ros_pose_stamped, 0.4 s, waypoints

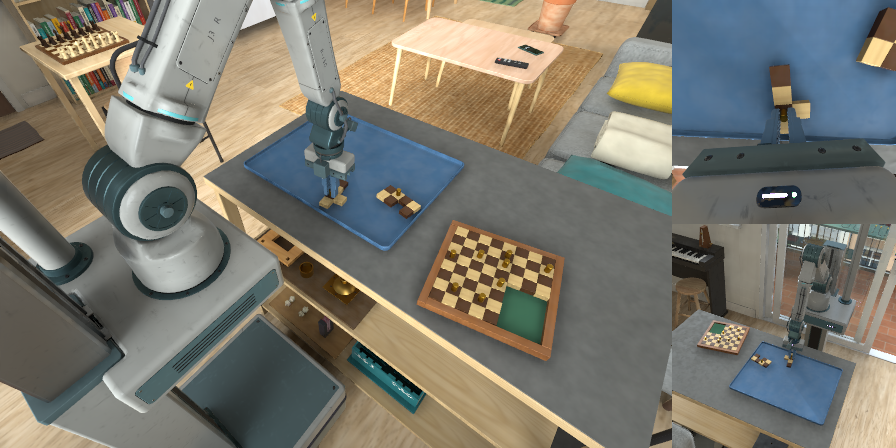R 445 -7 32, 0 0 -100, 14 -99 0, 10. Base. Camera -40 -448 637, 50 44 -74, 64 -77 -3
pose: {position: {x: 0.4454, y: -0.0071, z: 0.0319}, orientation: {x: 0.998, y: 0.070, z: -0.001, w: 0.000}}
gripper: {position: 0.0104}
base: {forward: 0.0000, left: 0.0000, turn_left: 0.000}

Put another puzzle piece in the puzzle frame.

pose: {position: {x: 0.4451, y: -0.0070, z: 0.0520}, orientation: {x: 0.998, y: 0.070, z: -0.001, w: 0.000}}
gripper: {position: 0.0005}
